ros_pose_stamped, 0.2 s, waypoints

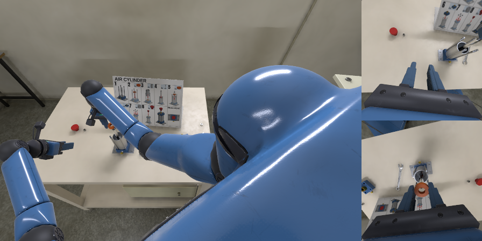R 650 -188 229, 0 0 -100, 75 67 0, 35. L 722 10 207, 31 -48 -82, -84 -54 0, 30. Base. Head -48 52. Camera 80 -56 877, 41 -46 -79, -74 -67 0
right_pose: {position: {x: 0.6503, y: -0.1877, z: 0.2285}, orientation: {x: -0.408, y: -0.913, z: -0.002, w: 0.000}}
right_gripper: {position: 0.0348}
left_pose: {position: {x: 0.7219, y: 0.0099, z: 0.2072}, orientation: {x: 0.838, y: -0.456, z: 0.263, w: 0.144}}
left_gripper: {position: 0.0304}
base: {forward: 0.0000, left: 0.0000, turn_left: 0.000}
head: {pan: -0.839, tilt: 0.908}

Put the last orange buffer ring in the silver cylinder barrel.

right_pose: {position: {x: 0.6499, y: -0.1884, z: 0.2281}, orientation: {x: -0.409, y: -0.913, z: -0.002, w: 0.000}}
right_gripper: {position: 0.0000}
left_pose: {position: {x: 0.7221, y: 0.0096, z: 0.2072}, orientation: {x: 0.838, y: -0.456, z: 0.263, w: 0.144}}
base: {forward: 0.0001, left: 0.0002, turn_left: 0.000}
head: {pan: -0.837, tilt: 0.908}
